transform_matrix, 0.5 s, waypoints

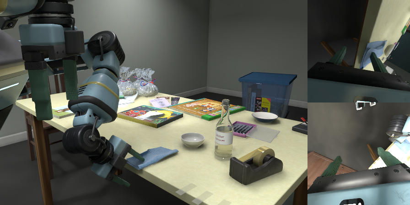R 411 -200 273, 0 0 -100, 0 100 0, 110. L 493 84 -17, 55 48 -69, 51 46 73, 73. Camera 579 -611 376, -3 97 -25, 100 2 -2
right matrix: -1.000 0.002 0.000 0.411 0.002 1.000 0.001 -0.200 0.000 0.001 -1.000 0.273; gripper: 0.110
left matrix: -0.665 0.510 0.546 0.493 0.747 0.461 0.479 0.084 -0.007 0.726 -0.687 -0.017; gripper: 0.073

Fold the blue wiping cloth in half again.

right matrix: -1.000 0.002 0.000 0.412 0.002 1.000 0.000 -0.201 0.000 0.000 -1.000 0.273
left matrix: -0.665 0.522 0.534 0.495 0.747 0.468 0.473 0.087 -0.003 0.714 -0.701 0.007; gripper: 0.066
